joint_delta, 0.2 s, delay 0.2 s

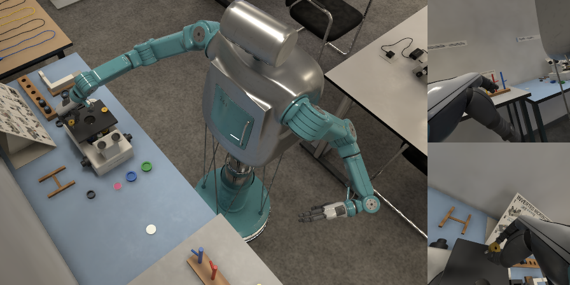R joints 33 47 -23 78 30 -65 37, 550 -476 205, 0 0 -100, 90 -44 0, 10, tips 15 29 125, 15 63 126, 6 45 62. L joints -46 4 59 82 123 -94 -88, 45 399 150, 46 -58 -67, -83 -1 -55, 96, tips 15 12 123, 21 -106 124, 4 -106 125. Torso joints 422. Base. Camera 735 543 1471, -39 -39 -84, -77 64 6

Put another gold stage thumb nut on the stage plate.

R499497499498496504501490t502517495i502483495m500500500 B500500500
